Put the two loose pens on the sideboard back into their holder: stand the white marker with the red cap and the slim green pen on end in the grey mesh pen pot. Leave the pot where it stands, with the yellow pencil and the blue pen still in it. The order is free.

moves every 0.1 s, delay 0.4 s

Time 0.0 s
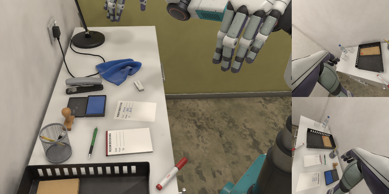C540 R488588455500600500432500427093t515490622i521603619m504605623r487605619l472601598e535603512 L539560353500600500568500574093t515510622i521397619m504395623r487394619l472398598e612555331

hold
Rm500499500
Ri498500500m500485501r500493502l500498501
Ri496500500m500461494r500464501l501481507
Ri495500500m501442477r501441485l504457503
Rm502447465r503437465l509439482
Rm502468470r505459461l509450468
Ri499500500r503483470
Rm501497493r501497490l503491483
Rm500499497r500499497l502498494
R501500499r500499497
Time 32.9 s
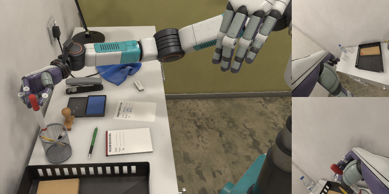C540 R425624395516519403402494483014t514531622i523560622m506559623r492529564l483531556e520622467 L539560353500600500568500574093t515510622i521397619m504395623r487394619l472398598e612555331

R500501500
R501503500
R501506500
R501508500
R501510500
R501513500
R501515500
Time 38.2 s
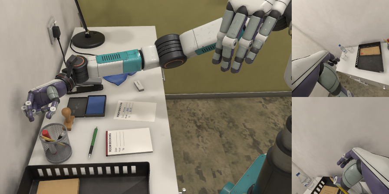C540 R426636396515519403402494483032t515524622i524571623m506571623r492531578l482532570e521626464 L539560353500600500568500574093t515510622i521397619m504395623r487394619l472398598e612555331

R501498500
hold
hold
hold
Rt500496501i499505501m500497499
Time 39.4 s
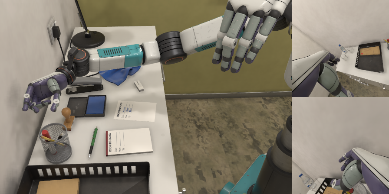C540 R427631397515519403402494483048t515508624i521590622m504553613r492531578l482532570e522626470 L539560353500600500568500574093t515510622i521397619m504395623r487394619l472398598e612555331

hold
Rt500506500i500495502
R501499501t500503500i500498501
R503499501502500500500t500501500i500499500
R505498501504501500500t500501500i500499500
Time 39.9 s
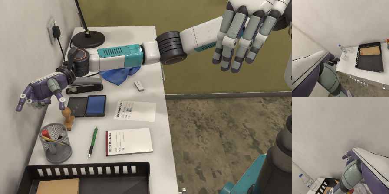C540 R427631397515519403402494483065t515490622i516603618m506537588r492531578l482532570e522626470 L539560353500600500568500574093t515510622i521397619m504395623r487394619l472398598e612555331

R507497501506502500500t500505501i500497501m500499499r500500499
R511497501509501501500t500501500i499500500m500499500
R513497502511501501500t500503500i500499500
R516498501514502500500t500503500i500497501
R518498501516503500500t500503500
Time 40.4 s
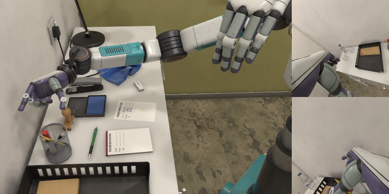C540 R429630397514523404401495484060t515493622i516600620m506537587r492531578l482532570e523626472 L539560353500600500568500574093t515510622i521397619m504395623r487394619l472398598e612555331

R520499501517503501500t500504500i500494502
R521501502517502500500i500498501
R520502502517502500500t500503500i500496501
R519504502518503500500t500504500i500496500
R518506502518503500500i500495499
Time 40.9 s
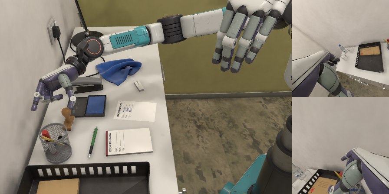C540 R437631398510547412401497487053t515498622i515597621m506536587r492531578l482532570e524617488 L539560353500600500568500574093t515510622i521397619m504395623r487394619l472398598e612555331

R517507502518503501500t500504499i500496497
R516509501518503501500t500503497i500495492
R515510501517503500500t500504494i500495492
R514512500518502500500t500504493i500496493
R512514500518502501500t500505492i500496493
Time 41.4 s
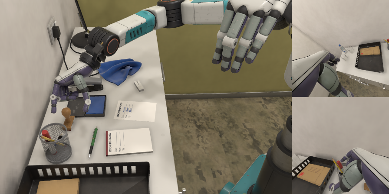C540 R446634399506571430400501492045t515503622i516590621m506536587r492531578l482532570e523604496 L539560353500600500568500574093t515510622i521397619m504395623r487394619l472398598e612555331

R511515499518503501500t500506491i500496493
R509516499518503500500t500506492i500495493
R508517499518503500500t501506494i501496496
R506518499518503500500t501505497i501496499
R505518498517502501500t501505498i501496500
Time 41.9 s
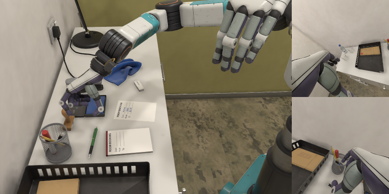C540 R454641400502590458400501497035t515509615i516583612m506536587r492531578l482532570e522606492 L539560353500600499568500574093t515510622i521397619m504395623r487394619l472398598e612555331

R504517498516502501500t500502500i500497500m500500499
R503515499511502500500t500501500i500499500m500501500
R502513500505501500500t500503499i500496500
R502511501t501504498i501495500
R501508500i501495500
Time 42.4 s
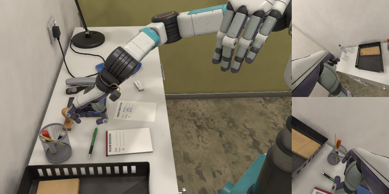C540 R458653401500600493400500504022t516519606i517576606m506536587r492531578l482532570e519612480 L539560353500600499568500574093t515510622i521397619m504395623r487394619l472398598e612555331

R501505500t501504499i501495500
R500503500t500504500
R500501501t500504500
Rt499500500
Rt500501499i500496499m500499498r500499498l501500499
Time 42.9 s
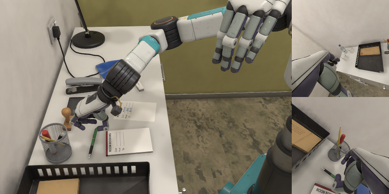C540 R458659401500600500400500505017t517522605i517571606m506537587r492531578l482532570e518615476 L539560353500600500568500574093t515510622i521397619m504395623r487394619l472398598e612555331

Ri499500500m500499500r499500500l500501501
Ri500498499l500501500
R500500500t501501500i500502500m500500501r500500501l500501501
R500502500t500501500i500501500
R500504500t500502500i500501500
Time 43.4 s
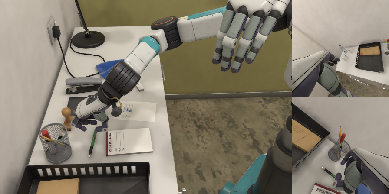C540 R458660401500600500400500505011t517526604i518567605m506536586r492531577l482532570e519615476 L539560353500600500568500574093t515510622i521397619m504395623r487394619l472398598e612555331

R499506500t500501500i500499500
R498508500r500500499
R498511501t500503499i500496499m500499497r500499497l501499498e500500500
R498514501t500502500i500499500m500501500r500500499l500500501
R498515501i500498499m500500499r500500499l501500500
R498517501t500499501i500500501m500501502r500501501l500500502
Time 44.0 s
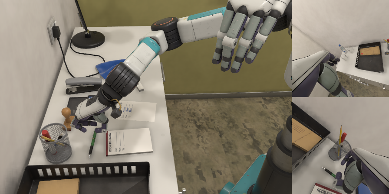C540 R458661401500600500400500505009t517528604i518567605m506536587r491531579l482533570e519616476 L539560353500600500568500574093t515510622i521397619m504395623r487394619l472398598e612555331

R498517501t500500501
R499516501l500500501
R499516501
R499514500i500500499
R499512500
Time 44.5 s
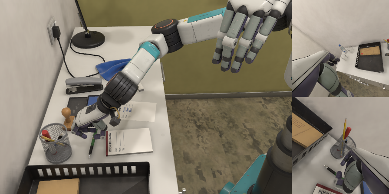C540 R457670402500600500400500505006t518530604i518565605m506536586r492531578l482532570e519618475 L539560353500600500568500574093t515510622i521397619m504395623r487394619l472398598e612555331

R500510500
R501508501
R501505501
R500503500
hold
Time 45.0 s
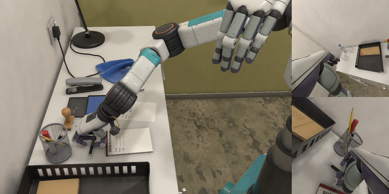C540 R456678402500600500400500505006t518530605i518565605m506536587r492532578l482532571e520621474 L539560353500600500568500574093t515510622i521397619m504395623r487394619l472398598e612555331

Rt500500499
hold
hold
hold
R500500500t500501500i500499500
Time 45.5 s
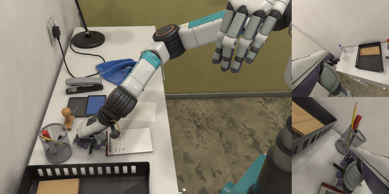C540 R456681402500600500400500505006t518530605i518565605m506536587r492532578l482532571e521622473 L539560353500600500568500574093t515510622i521397619m504395623r487394619l472398598e612555331

Rt500504501i500496500
hold
Rt500504500i501496499
Rt500503500i501495499
hold
Rt500502500i500496500
Rt500502500i500496499
Rt500500499i500499500
Rt500501498i500498498m500499498r500499498l501500499
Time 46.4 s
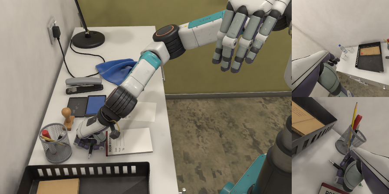C540 R456681402500600500400500505000t517535604i519559604m506536587r492532578l482532571e521622473 L539560353500600500568500574093t515510622i521397619m504395623r487394619l472398598e612555331

Rt501502497i501497498m500498496r500499496l502499496
hold
Rt501503499i501496498m500498496r500499496l502499496
Rt500503499m500498496r500499496l501499496
Rm500498496r500499496l501499496
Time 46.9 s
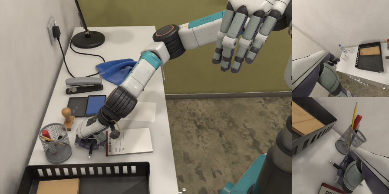C540 R456681402500600500400500505000t517536604i519557604m506536587r492532578l482532571e521622473 L539560353500600500568500574093t515510622i521397619m504395623r487394619l472398598e612555331

Rm500499496r500499496l501500497
Rm500499496r500499496l501500497
hold
R501498500m500499496r500499496l500500498
R501495500
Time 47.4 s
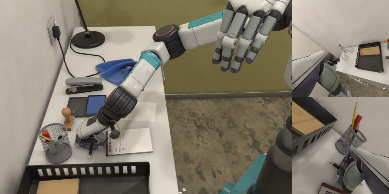C540 R456681402500600500400500505000t518537604i520556603m506533580r492530572l483530563e521622473 L539560353500600500568500574093t515510622i521397619m504395623r487394619l472398598e612555331

R500492501t500503499i501496498m500500497r500500496l500501499
R500491501
R500491500
R500491500
R501491500t500504498i500496498m500501499r499500497
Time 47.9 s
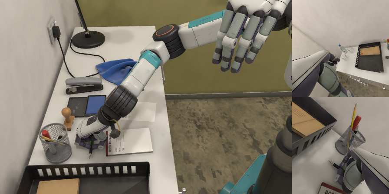C540 R456680402500600500400500505000t518538604i520556603m507532575r492529568l483530560e521622473 L539560353500600500568500574093t515510622i521397619m504395623r487394619l472398598e612555331

R501491500
hold
hold
hold
R500499500
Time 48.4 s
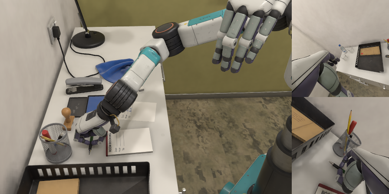C540 R456676402500600500400500505000t518538604i520555603m507532573r492529567l483531559e520620474 L539560353500600500568500574093t515510622i521397619m504395623r487394619l472398598e612555331

R500498500
R500496500
R501495500
R501494500
R501493501
R501491501
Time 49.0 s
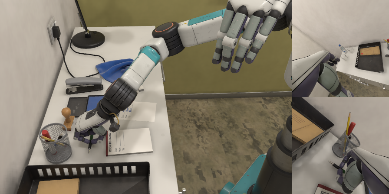C540 R456674402500600500400500505000t518538604i520555603m507533573r492529566l483531558e520620474 L539560353500600500568500574093t515510622i521397619m504395623r487394619l472398598e612555331

R501489500
R500488500
R500488501
R501487501
R501485500e497492502
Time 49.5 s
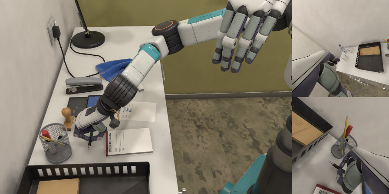C540 R456670402500600500400500505000t518538604i520555603m507533573r492529566l483531558e520619475 L539560353500600500568500574093t515510622i521397619m504395623r487394619l472398598e612555331

R500484500498500500500
R500485501496500500500
R499485502492501501500
R499486502488502501500
R499486503486502501500
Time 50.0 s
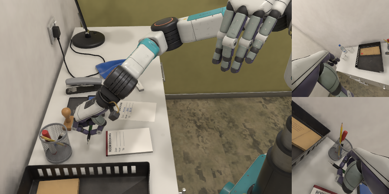C540 R456664402500600500400500505000t518538604i520555603m507533573r492529566l483531558e519616476 L539560353500600500568500574093t515510622i521397619m504395623r487394619l472398598e612555331

R499485503485502502500
R499485503485502502500
R498486503486502501500t501505497i500496499
R498486503486502501500
R498487502487502502500
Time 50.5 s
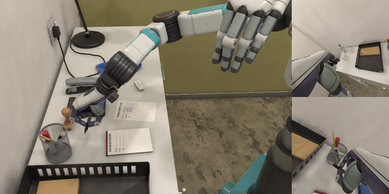C540 R456655402498598480400499508000t518538604i520555603m507533573r492529566l483531558e520612483 L539560353500600500568500574093t515510622i521397619m504395623r487394619l472398598e612555331

R499492501492501501500
R500497500497500500500
hold
hold
R499494502494501501500
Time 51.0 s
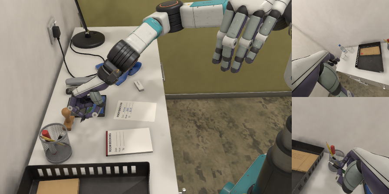C540 R454648403493590456401498512000t518537604i519555604m507533573r492529566l483531558e523607493 L539560353500600500568500574093t515510622i521397619m504395623r487394619l472398598e612556331

R498489503488502502500
R497487503485502502500
R496487502485502502500
R496487502486502501500
R496487502486502501500
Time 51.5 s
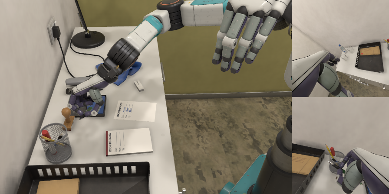C540 R454646403492586450401498513000t518537604i519555604m507533573r492529566l483531558e523606495 L539560353500600500568500574093t515510622i521397619m504395623r487394619l472398598e612556331

R495488502485502502500
R495488502485502502500
R494489502486502502500
R494488501486502502500
R493489501485502502500
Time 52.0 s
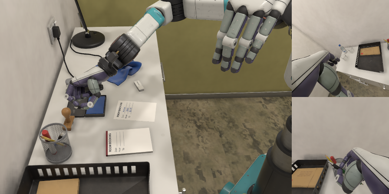C540 R451638403487569429402499517000t518537604i519555604m507533573r492529566l483531558e526600502 L539560353500600500568500574093t515510622i521397619m504395623r487394619l472398598e612555331

R492490501485502502500
R492491501486502501500
R492491500486502501500
R490491500485502502500
R489493500485502502500e507538493
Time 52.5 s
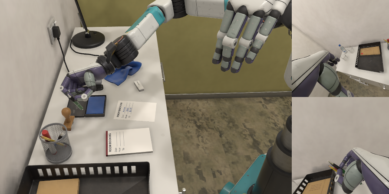C540 R447631403481546413402501521000t518537604i519555604m507533573r492529566l483531558e528598505 L539560353500600500568500574093t515510622i521397619m504395623r487394619l472398598e612555331

R488494500486502502500e509543489
R488495499486503502500
R487498498486503502500
R487500498487502501500
R488501498492501501500
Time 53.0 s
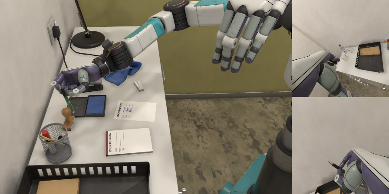C540 R442626403478523405403504523000t518537604i519555604m507533573r492529566l483531558e530610504 L539560353500600500568500574093t515510622i521397619m504395623r487394619l472398598e612555331

R489501498
R491503498
R492504498
R494505498
R495503499
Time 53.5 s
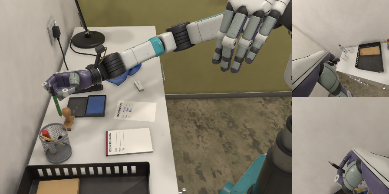C540 R434624402474500403404506526000t518537604i519555604m507533573r492529566l483531558e533628495 L539560353500600500568500574093t515510622i521397619m504395623r487394619l472398598e612555331

R497504499
R498503500
R499502500
hold
R500500500
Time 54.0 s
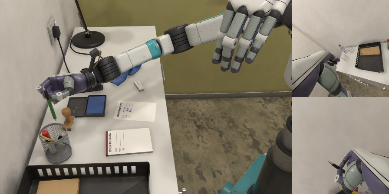C540 R431627401474500403404506526000t518537604i519555604m507533573r492529566l483531558e531628491 L539560353500600500568500574093t515510622i521397619m504395623r487394619l472398598e612555331

hold
hold
hold
R501500500
R500501499
R500503499
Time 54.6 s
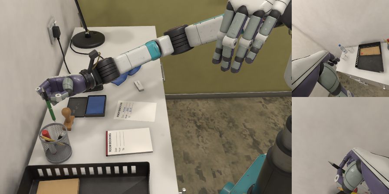C540 R430628401474500403404506526000t518537604i519555604m507533573r492529566l483531558e531629490 L539560353500600500568500574093t515510622i521397619m504395623r487394619l472398598e612555331

R500505499
R500508500
R500509500
R500511500
R500512500
R500512500
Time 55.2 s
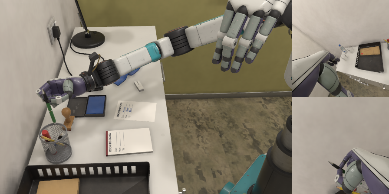C540 R430630400474500403404506526000t518537604i519555604m507533573r492529566l483531558e531630489 L539560353500600500568500574093t515510622i521397619m504395623r487394619l472398598e612555331

R500511500
R501512501
R501512501t500504497i501496497
R501511501
R500510500
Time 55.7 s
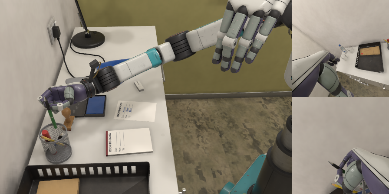C540 R430636400474500403404506526000t518537604i519555604m507533573r492529566l483531558e532633487 L539560353500600500568500574093t515510622i521397619m504395623r487394619l472398598e612555331

R500508500
R501506500
R501504501
R500502501
hold
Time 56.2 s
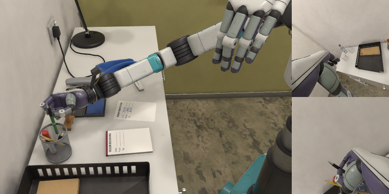C540 R430643401474500403404506526000t518538604i519555604m507533573r492529566l483531558e534637484 L539560353500600500568500574093t515510622i521397619m504395623r487394619l472398598e612555331

hold
R501499500
hold
Rt500503498i500497498r500500499
Rt500501499i500499499l501500500
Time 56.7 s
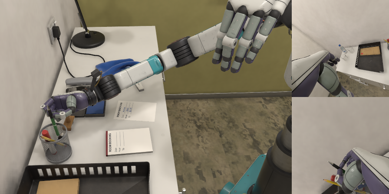C540 R430645401474500403404506526000t518538604i519555603m507533573r492529566l483531558e534638484 L539560353500600500568500574093t515510622i521397619m504395623r487394619l472398598e612555331

Rt500499500i500501500r500500499l500500499
Rr499500500l499500500
Rt500498500r499500500l500500501
Rt500497500i499505501m500500504r500500503l501500504
Rt500494500i499508501m500501507r500502505l500501505
Rt500491500i499510502m500502506r500501506l500501508
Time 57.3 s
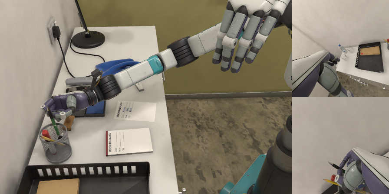C540 R430644401474500403404506526000t518537604i519556603m507533573r492529566l483531558e535638484 L539560353500600500568500574093t515510622i521397619m504395623r487394619l472398598e612555331

Rt500493500i499507501m500502508r500502505l500501505
Rt500497500m500502507l500501504
Rr500501503l500500505
Rl500500505
Rm500501502r500500502
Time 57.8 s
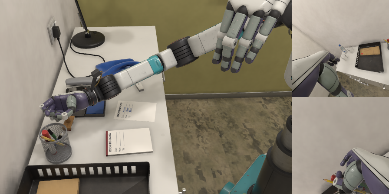C540 R430644401474500403404506526005t517529604i518565605m507534579r491530572l482531564e535638484 L539560353500600500568500574093t515510622i521397619m504395623r487394619l472398598e612555331

Rr500500502l501501502
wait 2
R500498500
R500496500t500499500i500502500
R501494500t500497500i500503500
R501492501t500499500i500501500
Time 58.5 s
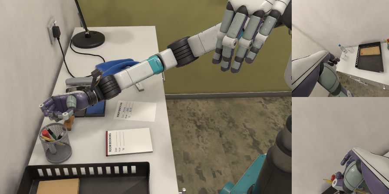C540 R430644401474500403404506526009t518528604i518567605m507536586r492531578l482532570e535638484 L539560353500600500568500574093t515510622i521397619m504395623r487394619l472398598e612555331

R501489502t499496500i499504500
R502486501t499499500i499501500
R504483502t499495501i499505500
R506481503t500499500i500501500
R508480504t500496501i500504500
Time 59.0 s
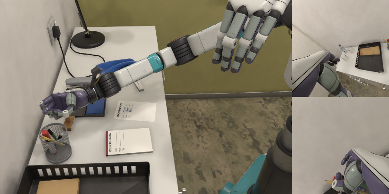C540 R430642401474500403404506526012t518526604i518569605m507536586r492532578l482532570e534637485 L539560353500600500568500574093t515510622i521397619m504395623r487394619l472398598e612555331

R510480505t500499500i500501500
R512480506t499496502i499504500
R513481507t500499500i500501500
R515482508t499496502i499504500e504490519
R516483508t500499500i500501500e505490519
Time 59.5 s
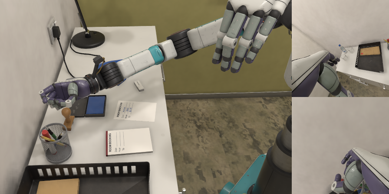C540 R432633402474500403404506526017t517523605i517573605m507536586r492532578l482532570e534633490 L539560353500600500568500574093t515510622i521397619m504395623r487394619l472398598e612555331

R516485508t499495502i499505502
R517486509t500499500i500501500
R518487509t499495502i499504503
R518488509t499497501
R519489510t499495505i499506507
